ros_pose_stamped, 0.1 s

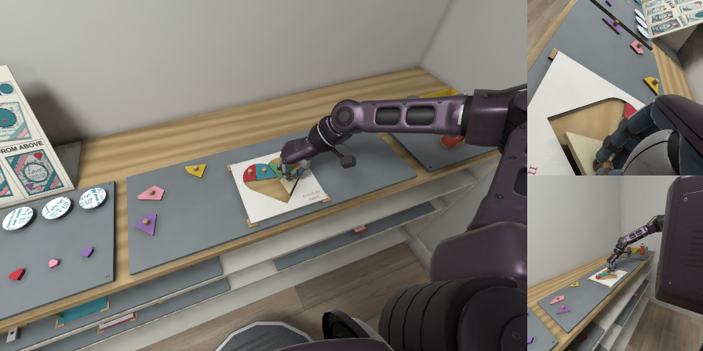R 441 -235 47, 3 2 -100, 37 93 3, 3, tips 13 30 104, 20 44 105, 4 46 105, -9 36 47, -18 35 43. Base. Head -22 52. Camera 120 -31 527, 57 -23 -79, -37 -93 0
pose: {position: {x: 0.4409, y: -0.2349, z: 0.0474}, orientation: {x: 0.187, y: 0.982, z: 0.014, w: 0.011}}
gripper: {position: 0.0030}
thumb: {thumb_x: 0.0125, thumb_y: 0.0295, thumb_z: 0.1040}
index: {index_x: 0.0204, index_y: 0.0440, index_z: 0.1050}
middle: {middle_x: 0.0044, middle_y: 0.0462, middle_z: 0.1051}
ring: {ring_x: -0.0086, ring_y: 0.0364, ring_z: 0.0473}
little: {little_x: -0.0184, little_y: 0.0352, little_z: 0.0428}
base: {forward: 0.0000, left: 0.0000, turn_left: 0.000}
head: {pan: -0.383, tilt: 0.908}

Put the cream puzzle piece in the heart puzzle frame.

pose: {position: {x: 0.4400, y: -0.2351, z: 0.0462}, orientation: {x: 0.175, y: 0.984, z: 0.023, w: 0.011}}
gripper: {position: 0.0000}
thumb: {thumb_x: 0.0125, thumb_y: 0.0390, thumb_z: 0.1011}
index: {index_x: 0.0186, index_y: 0.0411, index_z: 0.1032}
middle: {middle_x: 0.0049, middle_y: 0.0405, middle_z: 0.1022}
ring: {ring_x: -0.0087, ring_y: 0.0366, ring_z: 0.0472}
little: {little_x: -0.0178, little_y: 0.0344, little_z: 0.0435}
base: {forward: 0.0000, left: -0.0001, turn_left: 0.000}
